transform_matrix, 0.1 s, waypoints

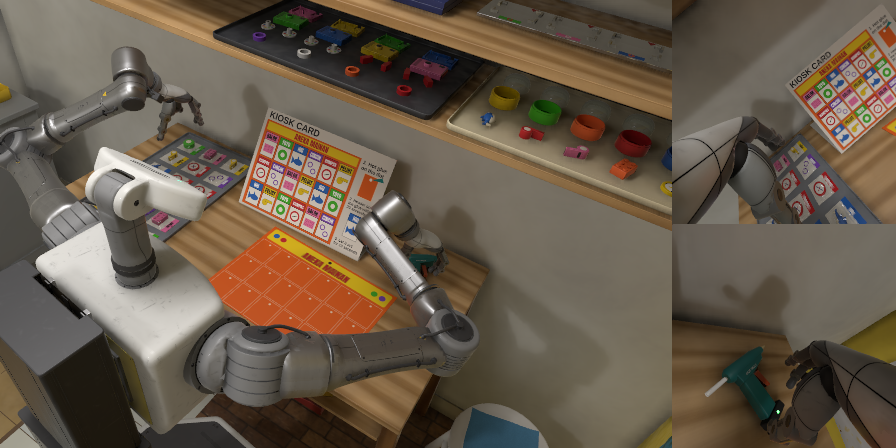R 693 -240 67, -6 -7 -100, 75 -66 0, 70, tips 13 16 134, 25 121 132, 7 83 135, -11 89 132. L 505 447 261, 0 0 -100, -100 0 0, 104, tips 9 10 133, 26 -112 135, 7 -113 135, -11 -43 71. Base. Camera -243 -565 1063, 62 40 -68, 61 -79 9
right matrix: 0.656 0.753 -0.059 0.693 0.750 -0.658 -0.067 -0.240 -0.089 -0.001 -0.996 0.067; gripper: 0.070; thumb: 0.013 0.016 0.134; index: 0.025 0.121 0.132; middle: 0.007 0.083 0.135; ring: -0.011 0.089 0.132
left matrix: 0.000 -1.000 -0.002 0.505 -1.000 0.000 -0.002 0.447 0.002 0.002 -1.000 0.261; gripper: 0.104; thumb: 0.009 0.010 0.133; index: 0.026 -0.112 0.135; middle: 0.007 -0.113 0.135; ring: -0.011 -0.043 0.071
base: 0.000 0.000 0.000

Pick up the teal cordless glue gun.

right matrix: 0.650 0.758 -0.052 0.693 0.756 -0.652 -0.061 -0.240 -0.080 0.000 -0.997 0.037; gripper: 0.069; index: 0.025 0.121 0.131; ring: -0.011 0.089 0.131
left matrix: 0.000 -1.000 -0.002 0.505 -1.000 0.000 -0.001 0.446 0.001 0.002 -1.000 0.261
